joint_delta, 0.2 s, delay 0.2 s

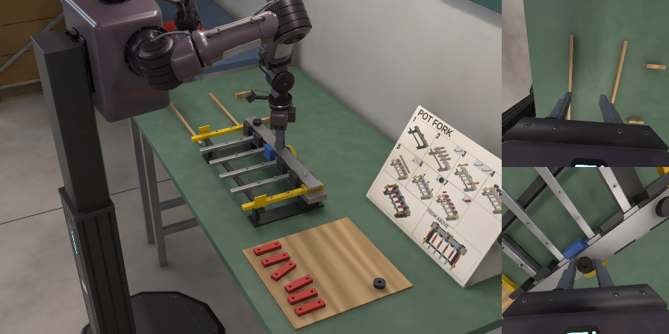R joints 106 18 -134 99 -50 9 -153, 461 -105 109, 0 -1 -100, 62 79 -1, 35. L joints 110 75 -127 112 -72 -2 30, 395 370 149, 0 0 -100, 100 -9 0, 54. Torso joints 858. Base. Camera -396 -1476 1084, 40 73 -55, 87 -50 -3

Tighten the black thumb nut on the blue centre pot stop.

R497498499497501499499465 B500500500
